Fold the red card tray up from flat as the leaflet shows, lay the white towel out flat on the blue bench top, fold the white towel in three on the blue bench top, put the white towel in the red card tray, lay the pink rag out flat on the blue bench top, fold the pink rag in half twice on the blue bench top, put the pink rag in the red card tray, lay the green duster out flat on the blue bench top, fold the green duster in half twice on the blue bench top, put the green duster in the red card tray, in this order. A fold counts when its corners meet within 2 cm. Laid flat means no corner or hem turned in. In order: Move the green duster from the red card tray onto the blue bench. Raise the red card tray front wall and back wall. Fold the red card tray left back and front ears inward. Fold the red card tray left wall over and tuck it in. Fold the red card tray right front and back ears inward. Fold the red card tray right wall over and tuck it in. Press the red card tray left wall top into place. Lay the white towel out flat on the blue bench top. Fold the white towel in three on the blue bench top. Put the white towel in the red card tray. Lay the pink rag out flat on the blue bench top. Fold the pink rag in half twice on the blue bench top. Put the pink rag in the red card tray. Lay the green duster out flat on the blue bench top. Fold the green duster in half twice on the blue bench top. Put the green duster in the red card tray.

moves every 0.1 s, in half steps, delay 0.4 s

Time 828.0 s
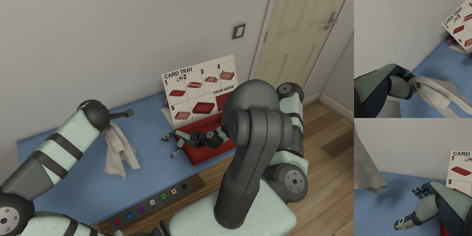C545 R491694399428564473458490590075t512496605i518584606m503583605r489584602e595628402 L445641377508599511554506416000t514463602i518452604m503453604r490455602e435593287

R490486502493510512500t500503500i500499500 L500498498497472503500
R493486504491510513500t500501500i500499500 L500498498499474502500e540480521
R491486504493510512500i500499500r500498500 L500498498498474500500t501489495
R488486503493508514500m500498500r500499500 L500498498498472500500e543482524
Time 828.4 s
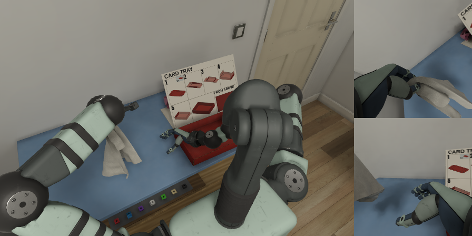C545 R489691401420555475466493594068t513500605i518581606m503581605r489582602e594631402 L445641376505599510570504429000t514463602i518452604m503453604r490455602e442589292

R488484503493508514500t500501500m500499500r500498500 L498500499496472501500e550482525
R489484505493510512500t500508500i500497500m500497500r500497500 L498498499496474501500e553484524
R489484505493510512500t500501500m500497500 L500496498496474501500e551486522
R490488502493508512500t500505500i500496500 L497496497498474500500e551488524
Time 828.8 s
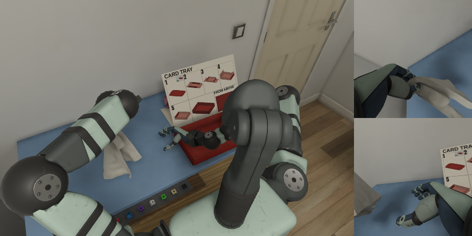C545 R486687402414546479474496596066t513501605i518580605m503580605r489580602e593633403 L444640377502600509583503445000t514463602i518452604m503453604r490455602e450585296

R494492500496506507500t500497500i500499500 L498498499498472500500e552492526
R498496499499502502500 L500500498498472500500e551496531
L500498498496474501500e551498532
L498498500497474503500e551502532
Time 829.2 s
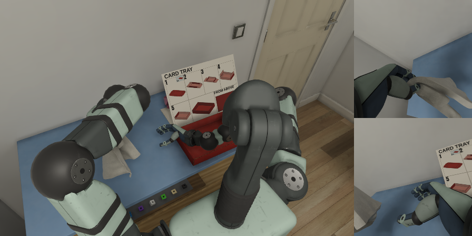C545 R484684404409536482481499598059t513505605i518577605m503577605r489577602e591635404 L444640377500600506593502463000t514463602i518452604m503453604r490455602e462581300

L498498500499474502500e550506535
L498498499498474500500e546510536
L497498497496472501500
L497498497496472501500e539518542
